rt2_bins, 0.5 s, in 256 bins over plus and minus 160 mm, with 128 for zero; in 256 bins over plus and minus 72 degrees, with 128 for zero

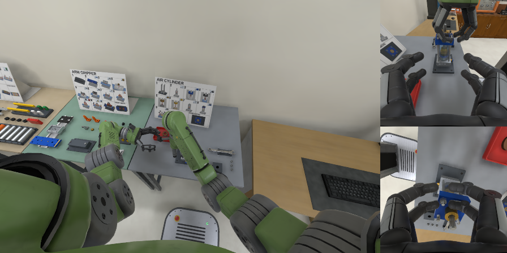R 431 124 149, 0 0 -100, 97 26 0, 15, tips 19 -15 131, 18 15 130, -18 16 130, -18 -16 130. L 461 259 160, 0 -97 -26, -100 0 0, 72, tips 18 44 147, 18 -44 147, -18 -43 147, -18 44 146. Base. Camera 106 14 830, 58 8 -81, 14 -99 0

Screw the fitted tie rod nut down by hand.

0 120 121 128 128 128 206 225 128 128 128 128 128 128 128 128 128 128 129 128 128 128 128 128 128 128 110 128 128 128 128 128 128 128 128 128 128 128 128 128 128 128
